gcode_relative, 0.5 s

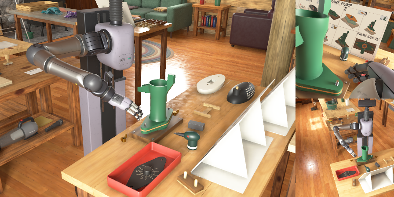R 442 -200 126, -19 56 -81, 95 30 -1, 81, tips 13 -10 103, 17 89 104, 3 90 105, -11 90 102. Base. Camera 1395 -892 712, -71 58 -41, 63 78 2

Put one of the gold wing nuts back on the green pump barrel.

G91 G1 X3.5 Y-22.4 Z-31.2 A-17.6 B-5.3 C1.3 S80.6
